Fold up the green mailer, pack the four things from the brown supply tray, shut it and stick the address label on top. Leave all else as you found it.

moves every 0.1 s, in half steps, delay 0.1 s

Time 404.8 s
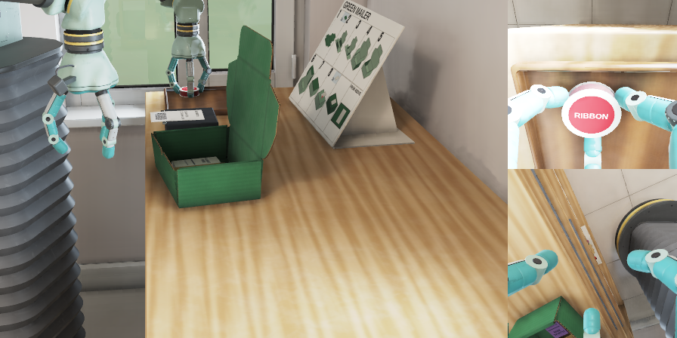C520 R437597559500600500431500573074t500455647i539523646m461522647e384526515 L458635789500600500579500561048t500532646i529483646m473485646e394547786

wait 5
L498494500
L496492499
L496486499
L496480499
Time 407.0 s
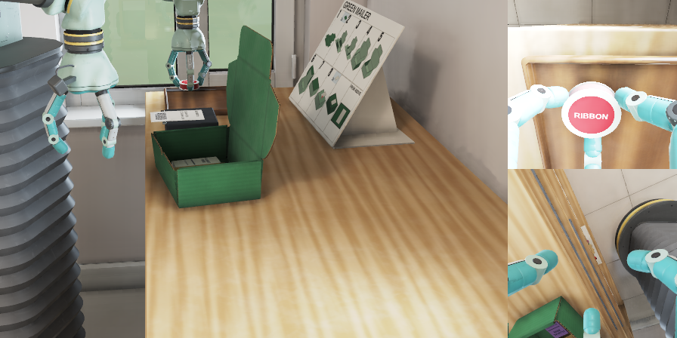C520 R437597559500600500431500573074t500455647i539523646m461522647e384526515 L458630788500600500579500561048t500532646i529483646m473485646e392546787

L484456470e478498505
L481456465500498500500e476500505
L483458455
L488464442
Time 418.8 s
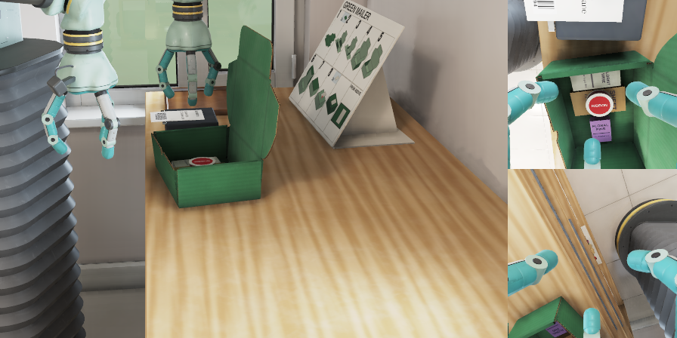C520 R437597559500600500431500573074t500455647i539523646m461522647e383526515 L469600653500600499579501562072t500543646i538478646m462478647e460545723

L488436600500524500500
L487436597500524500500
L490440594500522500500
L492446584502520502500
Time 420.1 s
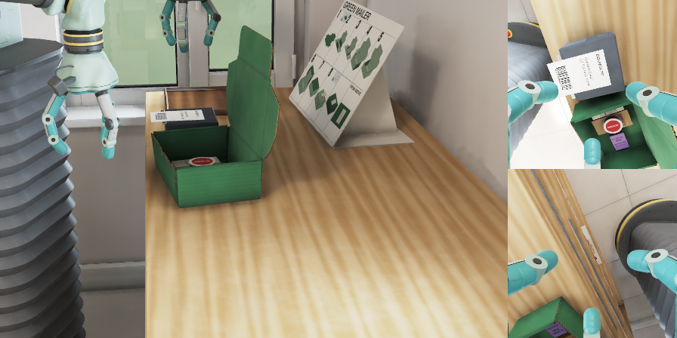C520 R437597559500600500431500573074t500455647i539523646m461522647e383526515 L467581683500600500592500540072t500543646i538478646m462478647e446532749

B499490514
L496498499 B498479528
B497468542
B497458555
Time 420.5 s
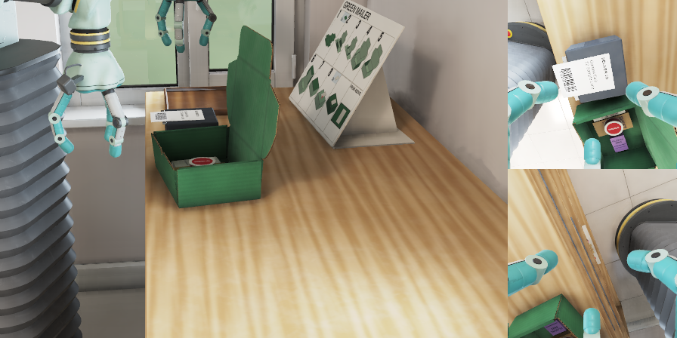C520 R440597560500600500427500569074t500455647i539523646m461522647e387526512 L463581685500600499589501545072t500543646i538478646m462478647e441532749

B496450565
B496445573
B497442577
B498440579
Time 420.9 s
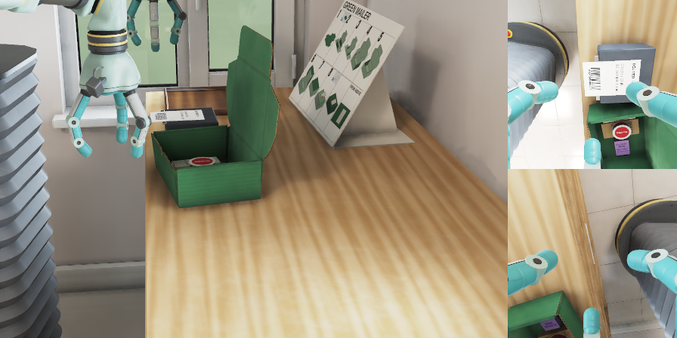C520 R448597558500600500416500554074t500455647i539523646m461522647e403526503 L447581685500600500580500561072t500543646i538478646m462478647e416532746

B497441578
B497445575
B497450567
B497457557
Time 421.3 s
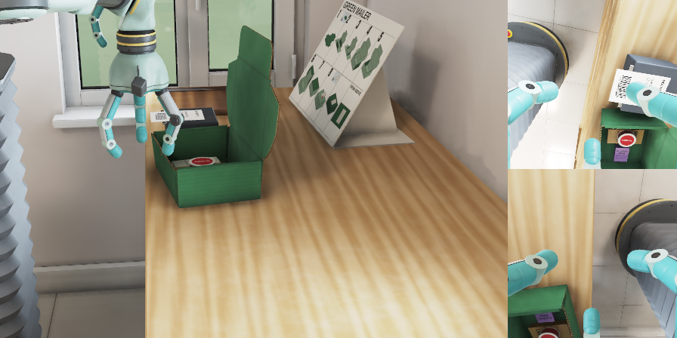C520 R458597559500600500406500535074t500455647i539523646m461522647e427526497 L430581683500600500565500576072t500543646i538478646m462478647e386532736

B497466545
B498476532
B499487517
hold
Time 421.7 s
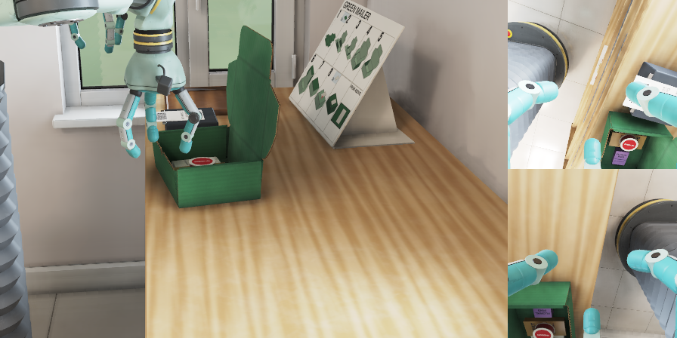C520 R463597561500600500403500523074t500455647i539523646m461522647e442526495 L421581680500600500555500583072t500543646i538478646m462478647e368532726

hold
hold
hold
hold
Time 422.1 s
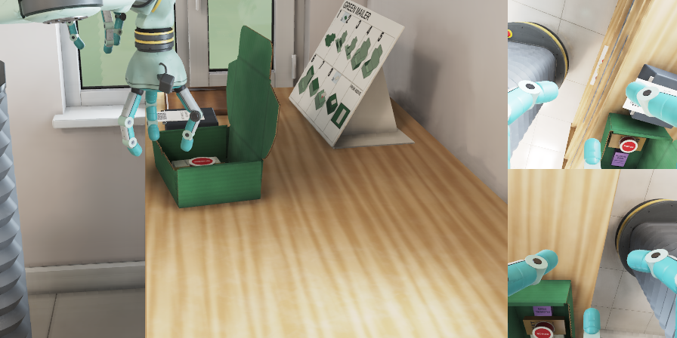C520 R463597562500600500403500523074t500455647i539523646m461522647e443526495 L421581681500600500555500584072t500543646i538478646m462478647e367532726

hold
hold
hold
hold
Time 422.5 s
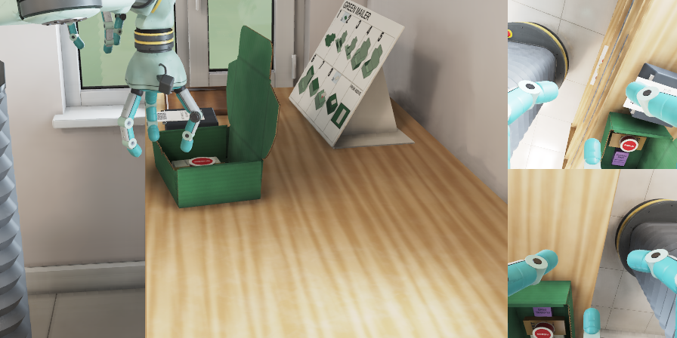C520 R464597561500600500403500523074t500455647i539523646m461522647e443526495 L421581681500600500555500583072t500543646i538478646m462478647e368532726

hold
L497498497500502500500
L495500493498504502500
L494502489495508503500
L493504484491512502500
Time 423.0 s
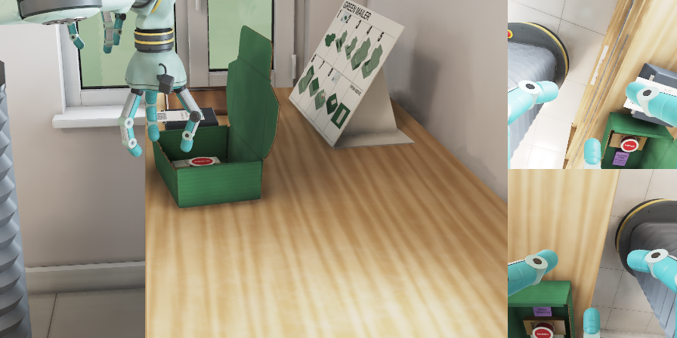C520 R463597561500600500403500523074t500455647i539523646m461522647e443526495 L421581681500600500556501583072t500543646i538478646m462478647e368532726

L492504480489514504500e502500498
L489506475487518503500e500498500
L486506470485520505500e502496498
L485506466480524506500e502502500
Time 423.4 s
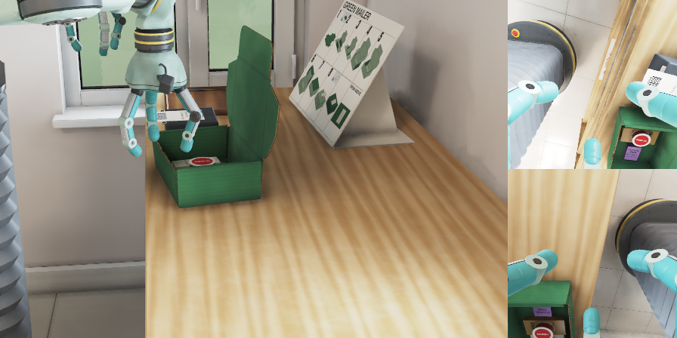C520 R463597561500600500403500523074t500455647i539523646m461522647e443526495 L420582678497600494562506578072t500543646i538478646m462478647e368533726

L484508462476526505500e502504500
L483508455474528505500e502504500
L482506451471528504500e502504500
L480504444467530503500e502504498
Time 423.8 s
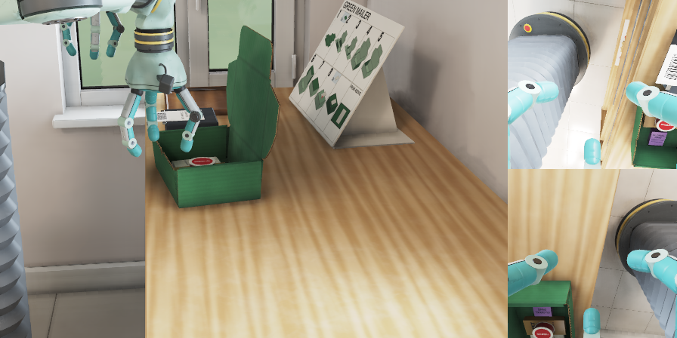C520 R463597561500600500403500523074t500455647i539523646m461522647e443526495 L417584671493598483572517567072t500543646i538478646m462478647e367533726

L478500442463530502500e502504498
L479496438459530501500e502506500
L480492434457528501500e502506500
L483488431453526498500e502506500
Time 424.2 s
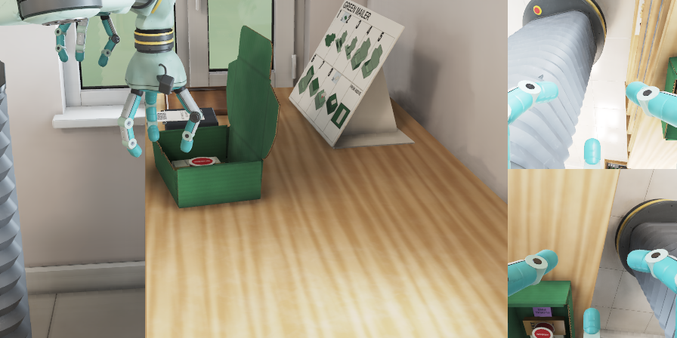C520 R463597561500600500403500523074t500455647i539523646m461522647e443526495 L414585661486593465582530549072t500543646i538478646m462478647e367533726

L483484429449524497500e502506500
L487474428446520494500e500506502
L491470428444516492500e500506502
L499464430443510489500e500508502
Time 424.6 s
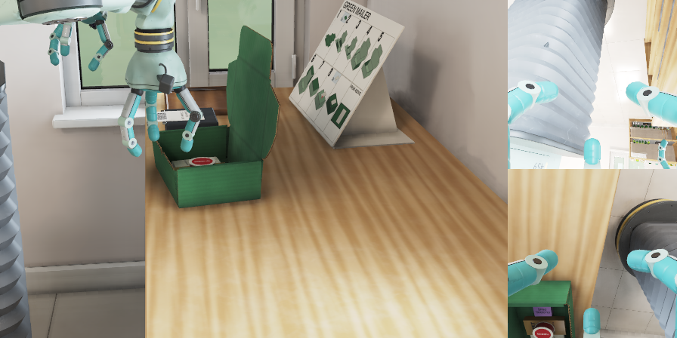C520 R464597561500600500403500523074t500455647i539523646m461522647e443526495 L411582649481580443588540526072t500543646i538478646m462478647e367534726

L506460434443504488500e500508500
L516454438443498488500e500508502
L527454444444490486500e500508500
L535452450446484486500e500508502
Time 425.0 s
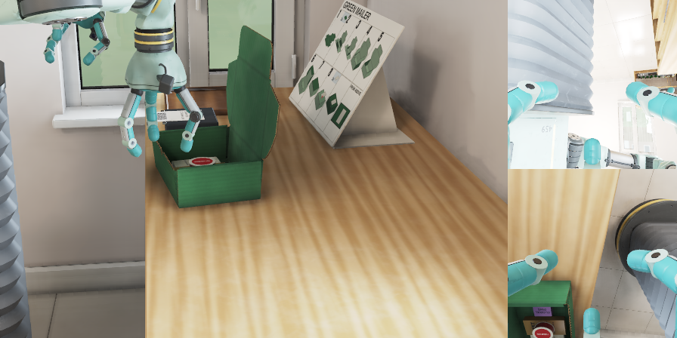C520 R463597561500600500403500523074t500455647i539523646m461522647e443526495 L412575637482559421591540509072t500543646i538478646m462478647e367535726

L545456461450476487500e500510502
L552458470453468490500e500510500
L558468480458462497500e497512503
L561480491462458504500e497514503
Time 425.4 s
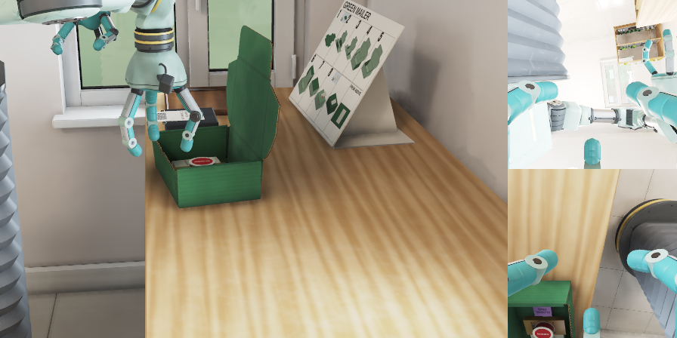C520 R464597561500600500403500523074t500455647i539523646m461522647e443526495 L420567629496534406593535509072t500543646i538478647m462478647e367536727

L564490500466454513500e500516502
L565504510471452518500e497518503
L567516519476448523500e498518502
L576524529485446521500e500512502
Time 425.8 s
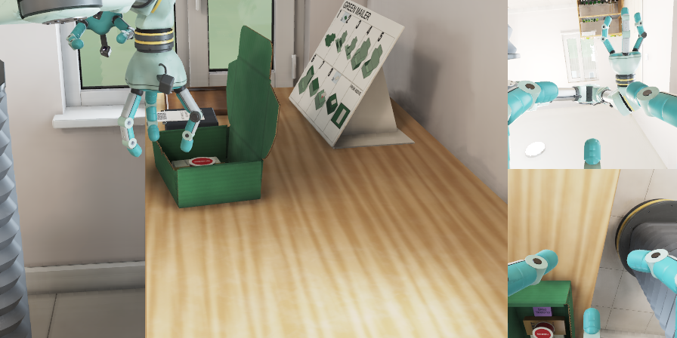C520 R463597561500600500403500523074t500455647i539523646m461522647e443526495 L431565628519515403587543524072t500543646i538478647m462478647e366538727

L588526538497442516500e504508499
L600520549509440506500e509500496
L608512559523440499500e514494493
L606504566534444495500e516486491
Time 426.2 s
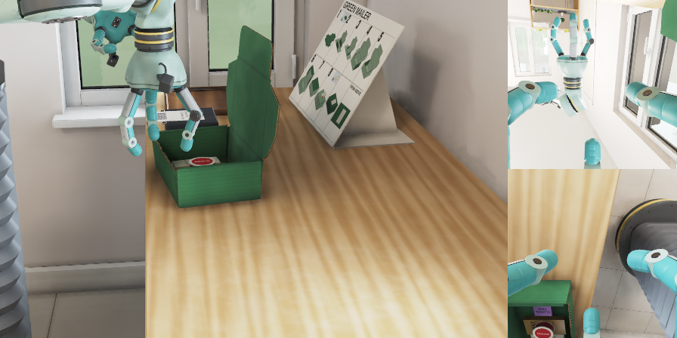C520 R463597561500600500403500523074t500455647i539523646m461522647e443526495 L447569634547514413571552547072t500543646i538478647m462478647e366539727

L597496571540448495500e516482493
L583494571546454498500e518480492
L564496571547460502500e519480490
L547504568549466509500e519480490
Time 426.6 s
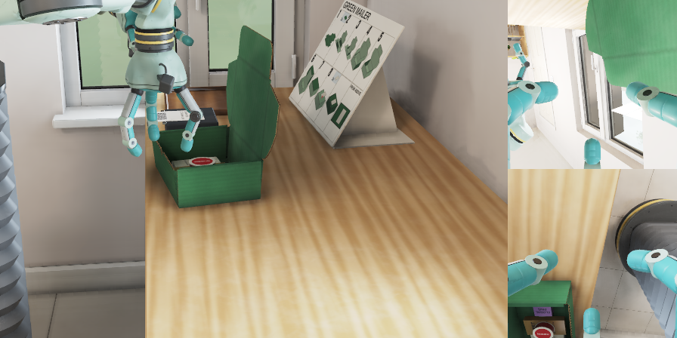C520 R464597561500600500403500523074t500455647i539523646m461522647e443526495 L464570647571528436554538576072t500544646i538478647m462478647e368536726

L530508566550472515500e517480489
L515508561549478519500e517478487
L502510556548486523500e517480487
L489510549548492525500e517478487
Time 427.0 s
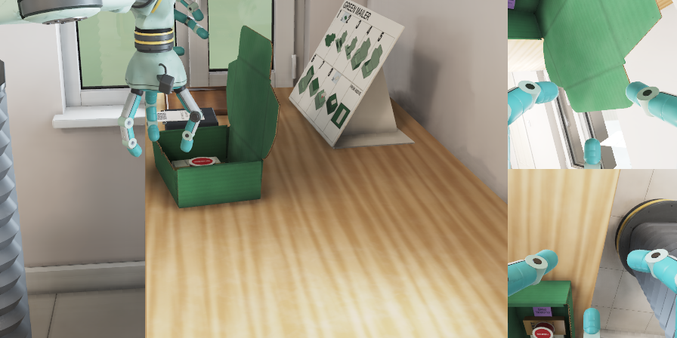C520 R463597561500600500403500523074t500455647i539523646m461522647e443526495 L471572659578548459537517591072t500544646i538478647m462478647e370533725

L478508542547498529500e517478489
L468506536545504530500e517478489
L459504530542508532500e517480489
L454502525540514533500e515482489
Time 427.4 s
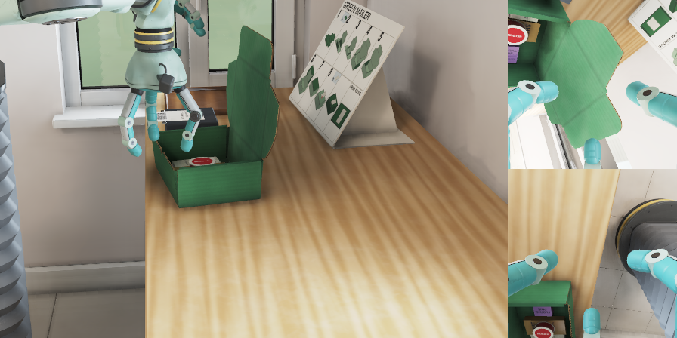C520 R464597561500600500403500523074t500455647i539523646m461522647e443526495 L469575667570568477534497594072t500544646i538478647m462478647e372530723

L448498521538518533500e515482487
L447494517533522534500e515484489
L446490515532524532500e513484488
L446488511530526531500e515484489
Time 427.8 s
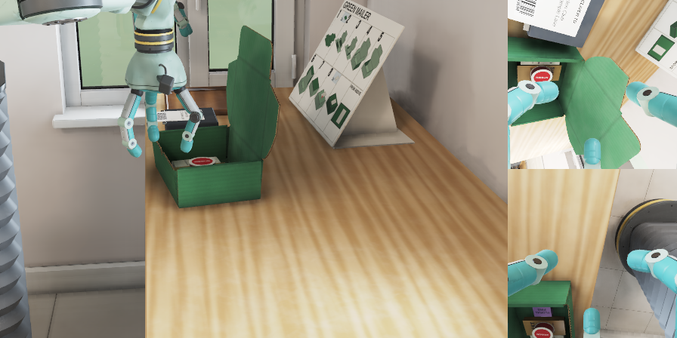C520 R463597561500600500403500523074t500455647i539523646m461522647e443526495 L460576671554583488545484588072t500544646i538478647m462478647e373527722

L446486511527528528500e513486488
L447482509525530528500e512486490
L449480507521530525500e510488492
L454480506519530525500e510488490
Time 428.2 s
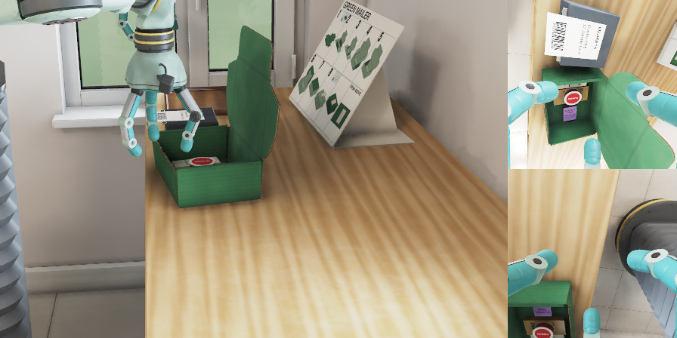C520 R464597561500600500403500523074t500455647i539523646m461522647e443526495 L451574674538592495561480577072t500544646i538478647m462478647e374524721

L458480505518528522500e510488490
L462480506516528520500e510490490
L464480504513526517500e510492492
L469480503511524515500e508494493
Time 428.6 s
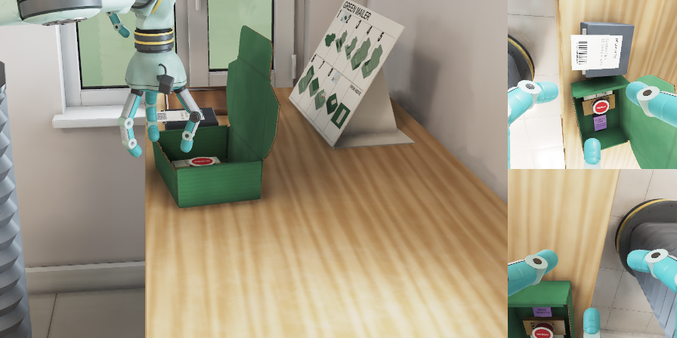C520 R463597561500600500403500523074t500455647i539523646m461522647e443526495 L444571675525597500575481563072t500544646i538478647m462478647e375522720

L472482504509522514500e508494493
L477484503508518512500e510494494
L481486502506516510500e507496495
L484488500505512507500e507498495
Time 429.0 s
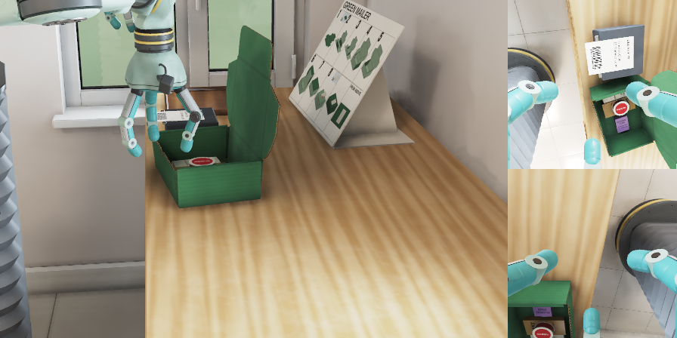C520 R463597561500600500403500523074t500455647i539523646m461522647e443526495 L439569676517599502584484551072t500544646i538478647m462478647e375520719

L487492501503510505500
L491492502503506503500
hold
hold
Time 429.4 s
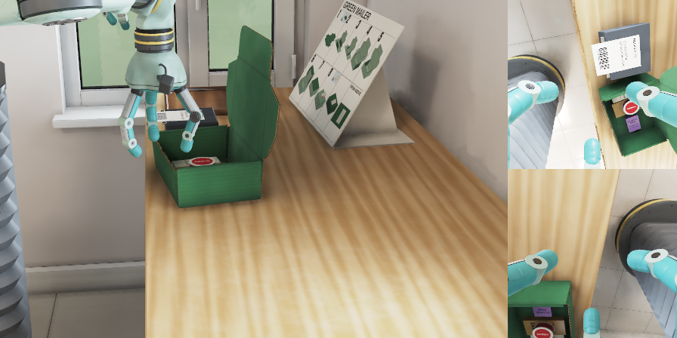C520 R463597561500600500403500523074t500455647i539523646m461522647e443526495 L437567676514599504588486545072t500544646i538478647m462478647e375520719

hold
R503494503502498498500t500504500i497498500m503499500 L506502499498502500500t500497500i497502500m503502500
R511488505502496498500t500512500i490494500m510495500 L515504499496502499500t500489500i490506500m510506500
R523478509507492497500t500513500i490494500m511494500 L533508497492504498500t500489500i490506500m510506500
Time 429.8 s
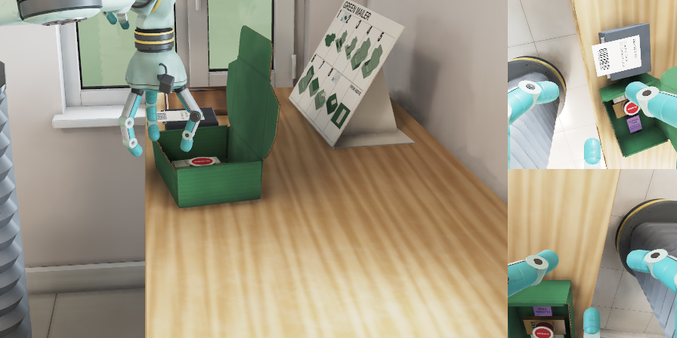C520 R464597562500600501403500523070t500458647i537522646m462522647e443526495 L437567676513599504588486545069t500542646i537479647m463479647e375520718

R534470514509488496500t500512500i490494500m511494500 L548508496491504496500t500489500i490506500m511506500
R545460518511482494500i496497500m505497500 L564512498487506495500t500498500i496502499m504502499
R554452522513480495500i496497500m505498500 L574512500485508493500t500494498i492505497m508505497
R560448526514478493500t500503499m503499499 L580514501485508493500t500500501i499501500m501501500
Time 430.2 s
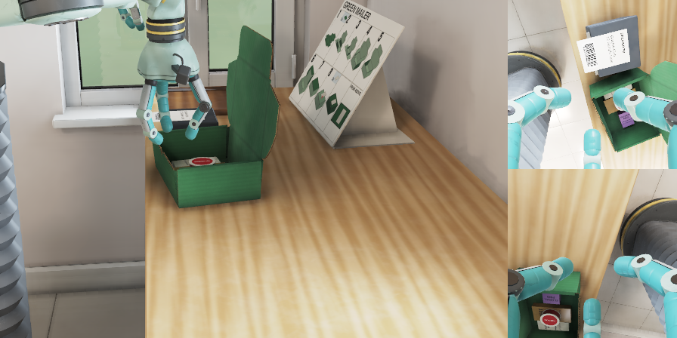C520 R470592564502600506401501515045t500471647i527516646m473516647e443526495 L446569676515599497589487543045t500531646i526485646m474485646e379523717

R562446526516478493500t500507497i492495497m509495497e512494519 L582514500484508490500t500496499i495503499m505503499
R564450526514478493500t500500499i498499500m501499500 L584514498484508490500t500500501i501500501m499499501
R565454529516478493500t500498501 L584514498484508490500t500498500i498501500m503501500
R562462534514478493500 L582518498485510493500t500494499i493504498m507504498
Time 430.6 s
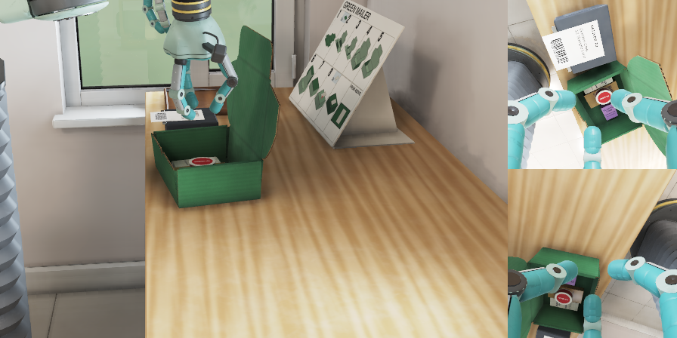C520 R481584569504599514400504503035t500475645i523513645m478513646e444525497 L460572675519597487591488540038t500528646i523487645m477487646e387529715

R561468538514480493500 L580520499485508493500t500499500i499500500m501501500
R560474544514480493500 L572518497487508493500t500501500i503498501m497498501
R561480550514482493500 L564520498489504494500t500503501i505497502m495497502
R559486556514482493500 L552522495493504494500
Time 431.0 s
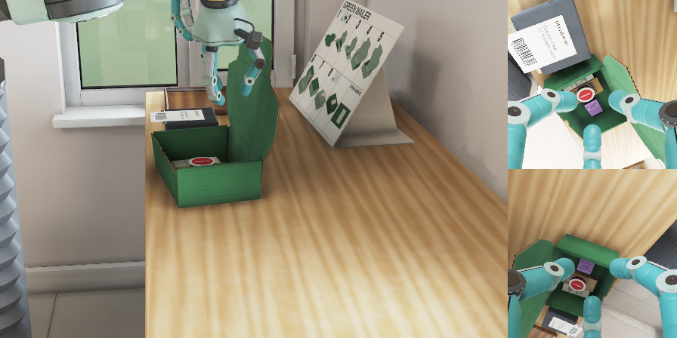C520 R492579576505597523401507491039t500472647i524513646m476514646e447526503 L474575675521595478592488536036t500527646i522487646m478487646e395535709

R559490556514482493500 L542524495
R556494553511484494500 L531524497
R551498548510486494500 L523520497
R542506540507490495500 L515514497
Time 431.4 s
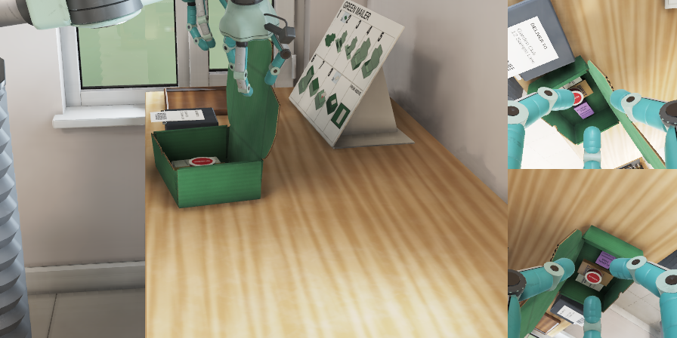C520 R502578585505595530402511482039t500472647i524514646m476514646e452530513 L482580674522594476593487535039t500528646i524486646m476486647e400539705

R534512532 L511510498
R525516524
R519516516
R512514511
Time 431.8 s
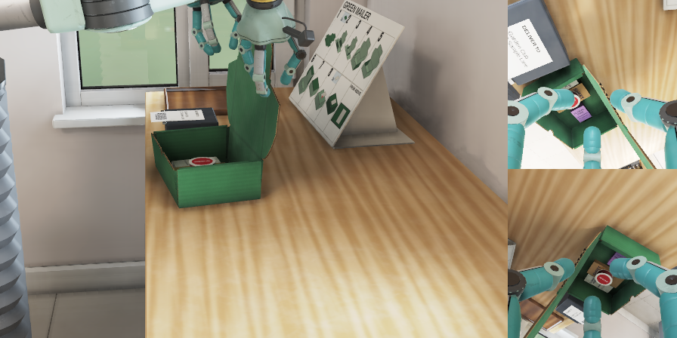C520 R508580591505594533403513479039t500472647i524514646m476514646e454533522 L484582674523594476593487535039t500528646i524486647m476486647e402540703

R505508507
R501502504
hold
hold
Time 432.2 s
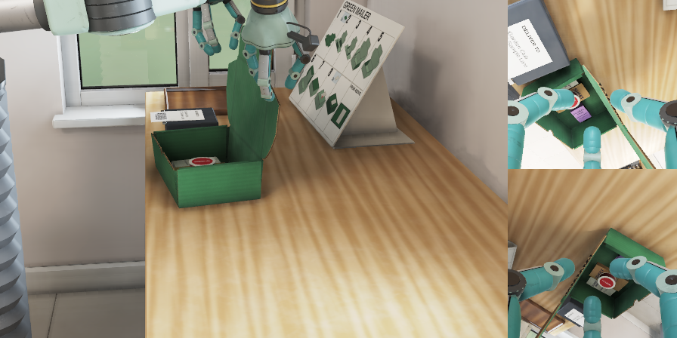C520 R510582592506594533403513479039t500472647i524514646m476514646e455534524 L484582674523594476593487535039t500528646i524486646m476486647e402540703

hold
R496502499 L500502498
R498508502 L502508498
R497516503 L507516495
R498520508e503510515 L510520494
R498524510 L511524494
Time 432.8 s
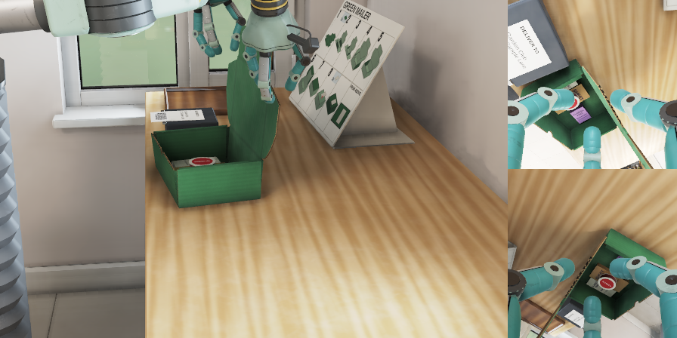C520 R510583592506594533403513479039t500472647i524514646m476514646e455535524 L485583674523594476593487535039t500528646i524486647m476486647e403541702

R498526510 L511524494
R500526508 L508524492
R502526509 L506526491
R502522511 L504526491
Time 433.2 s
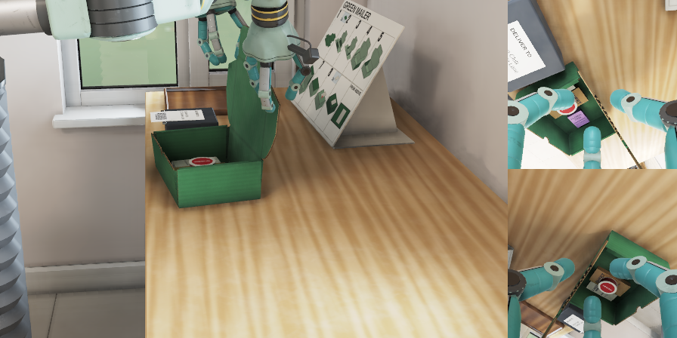C520 R510588594506594533403513479039t500472647i524514646m476514646e455537526 L487587673523594476593487535039t500528646i524486647m476486647e405544700

R499522512 L504526491
R498518510 L502522492
R499516506 L501518494
L499510496
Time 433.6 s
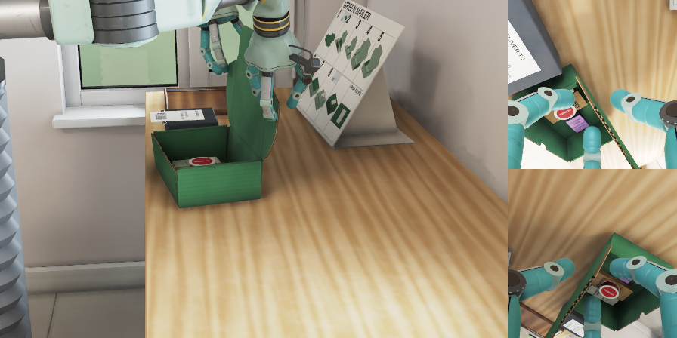C520 R511592596506594533403513479039t500472647i524514646m476514646e456540528 L488592672523594476593487535039t500528646i524486647m476486647e405546699

R498504502
hold
hold
hold
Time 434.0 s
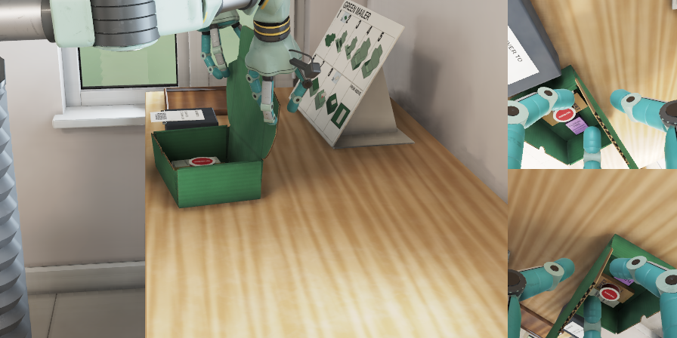C520 R511594596506594533403513479039t500472647i524514646m476514646e456541528 L488594671523594476593487535039t500528646i524486647m476486647e406547699

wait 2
R498496500t500506500i496498500m504498500 L498498500t500495500i496503500m504503500
R500496500
Rt500506500i496498500m504498500 L498498500t500495500i496503500m505503500
Rt500506500i496498500m504498500 Lt500495500i496502500m505503500
Rt500506500i496498500m504498500 Lt500495500i496502500m505502500
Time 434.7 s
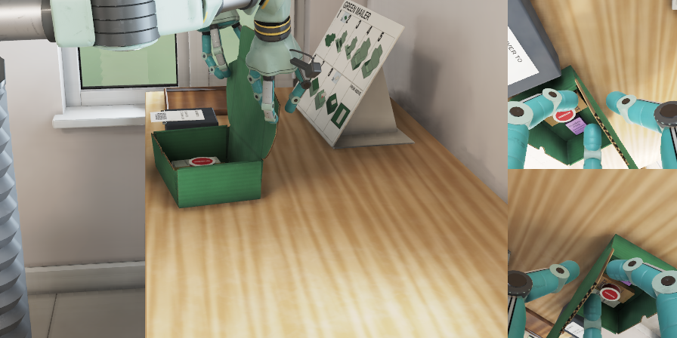C520 R512594596506594533403513479030t500478647i520512646m479512646e456541529 L489594671523594476593487535030t500523646i521489647m480489647e406547699

Rt500506500i496498500m504497500 Lt500495500i496502500m505503500
Rt500506500i496497500m504497500 Lt500495500i496502500m505503500
Rt500506500i496497500m504497500 Lt500495500i496502500m505503500
Rt500506500i496497500m505497500 Lt500495500i495502500m505503500
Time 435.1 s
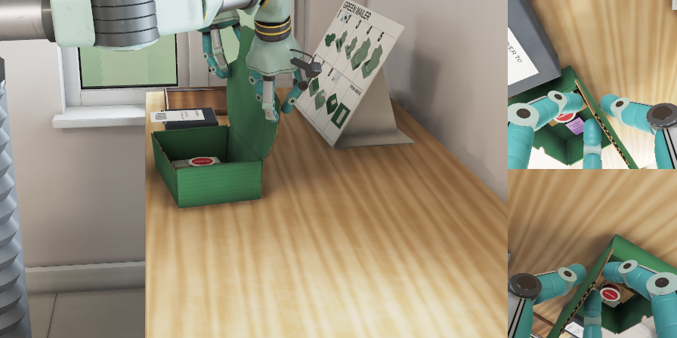C520 R512594596506594533403513479019t500485647i516510647m483510647e456541529 L489594671523594476593487535019t500517646i516491647m485492647e406547699

Rt500506500i495497500m505497500 Lt500495500i495503500m505503500
Rt500506500i495497500m505497500 Lt500495500i495503500m505503500
Rt500501499i495497499m505497499 Lt500499500i495503500m506503499
Ri494496499m506496499 Lt500501500i495503500m506504499
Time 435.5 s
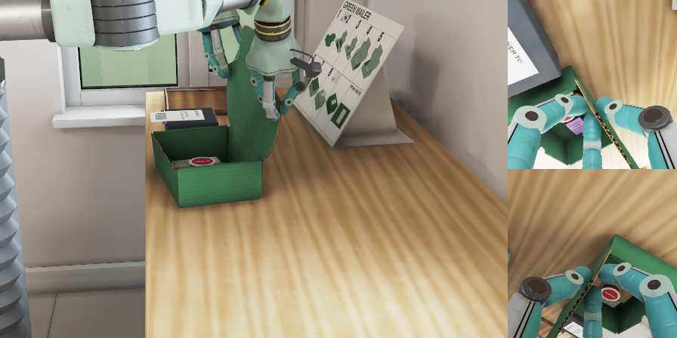C520 R512593596506594533403513479009t500491648i512508647m488508648e456540529 L489594671523594476593487535008t500512647i511494647m490494648e406547699

Ri494496499m506495499 Li495503500
Ri495496499m505496499 Lt500498499i496502499m502502499
Lt500493497i494504496m506504496
Rt500507497i494496496m506495496 L496498499500498500500t500489495i489506492m511507492
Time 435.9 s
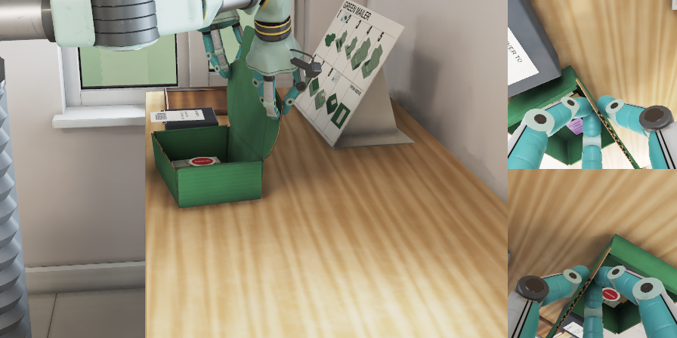C520 R512594596506594533403513479004t500488648i507505648m492506648e456541529 L489594671523594476593487535004t500513647i507496648m493496648e406547699

R494496499500504500500t500511495i490493493m511493493 L494496499500496500500t500487493i486508490m515509489
R492496498500508500500t500514493i486491490m514491490 L490496498500490500500i487508491m514509490
R490496498500512500500 L489494495500488500500
R488496497498516500500 L487494495500484500500t500488494
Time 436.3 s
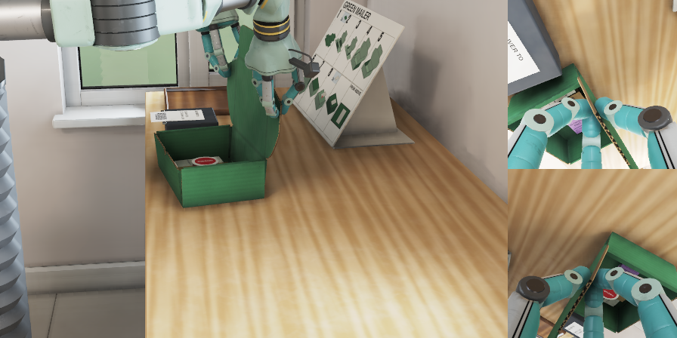C520 R511593597506594533403513481001t500490647i506505646m494505647e456540528 L488594671523594476592487538001t500511646i506496646m495496647e405547699

R484496497498518500500 L487494495500482500500
R482498496498520500500 L487494493500480500500
R482498496500522500500 L485494493500478500500
R480498498500522500500 L484496490502478502500e497490505
